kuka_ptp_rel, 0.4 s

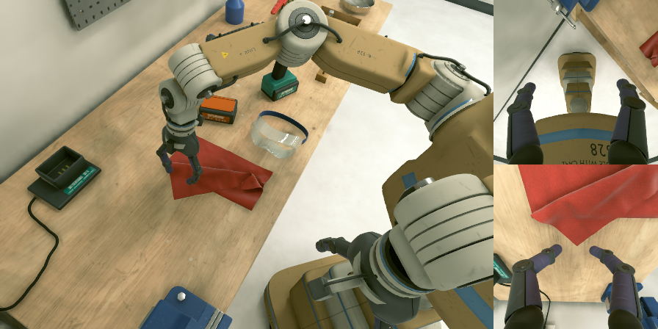R joints 107 32 -126 56 -63 30 -16, 535 -378 68, 14 14 -98, -70 71 0, 44, tips 0 -30 146, 0 30 146. L joints 147 -14 -117 75 -63 62 -89, 347 5 277, 0 0 -100, 0 -100 0, 126, tips 0 75 146, 0 -74 147. Torso joints 508. Camera 536 38 709, -22 -52 -82, -96 27 9

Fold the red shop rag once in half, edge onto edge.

R: PTP_REL {A1 -4.12, A2 0.97, A3 1.10, A4 0.90, A5 3.82, A6 -2.61, A7 -0.41}
R: GRIP(43.7)
